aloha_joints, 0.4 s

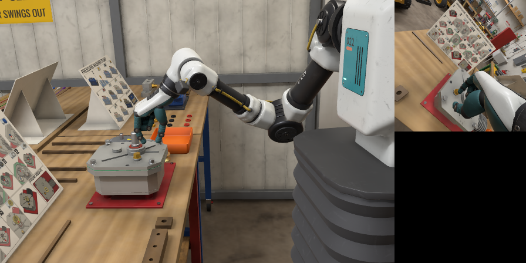R joints 9 34 123 24 -91 16, 452 -356 1067, 2 -9 -100, 100 -2 2, 12, tips 15 28 124, 15 66 125, 6 43 74, -10 40 66, -21 39 59. Torso joints 462. Base. Camera 414 702 1442, -8 -94 -32, -99 10 -4
[0.162, 0.591, 2.148, 0.422, -1.587, 0.271, 0.12, 0.015, 0.028, 0.124, 0.015, 0.066, 0.125, 0.006, 0.043, 0.074, -0.010, 0.040, 0.066, -0.021, 0.039, 0.059, 0.462, 0.000, 0.000, 0.000]

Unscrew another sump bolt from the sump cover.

[0.224, 0.327, 2.093, -0.025, -1.754, 0.751, 0.12, 0.015, 0.028, 0.124, 0.015, 0.066, 0.125, 0.006, 0.043, 0.074, -0.010, 0.040, 0.066, -0.021, 0.039, 0.060, 0.462, 0.000, 0.000, 0.000]
